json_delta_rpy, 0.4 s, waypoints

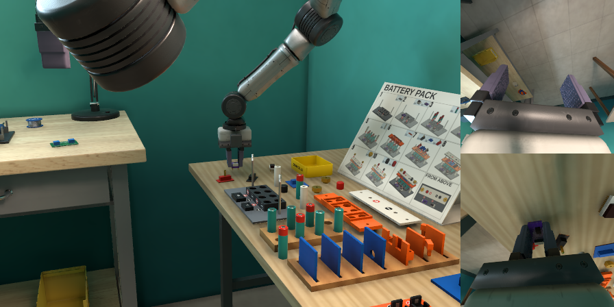R 359 -496 38, 0 0 -100, -94 -33 0, 21. L 442 193 394, 0 0 -100, 0 100 0, 94. Base. Camera 56 836 439, 22 -94 -26, -97 -23 -1

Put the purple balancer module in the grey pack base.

{"right": {"position": {"x": -8.2, "y": 30.0, "z": 59.4}, "rotation": {"roll": 0.0, "pitch": 0.0, "yaw": -23.2}, "grip": 0.12}, "left": {"position": {"x": 0.0, "y": -0.1, "z": 0.0}}}
